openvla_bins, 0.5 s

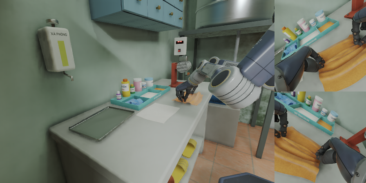R 383 3 936, -8 98 17, -81 -17 56, 0, tips 14 40 125, 24 47 125, 6 52 125, -10 40 59, -21 40 53. L 284 46 811, 14 89 43, 77 18 -61, 0, tips 14 -40 125, 24 -50 126, 7 -52 125, -10 -40 61, -21 -39 55. Base. Camera 312, -5 -96 -29

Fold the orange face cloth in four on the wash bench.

131 87 109 125 127 125 0 127 120 132 129 132 130 128 131 130 128 129 127 127 129 126 132 86 112 126 129 127 0 127 137 132 129 124 130 128 124 130 128 127 126 127 127 126 128 128 128
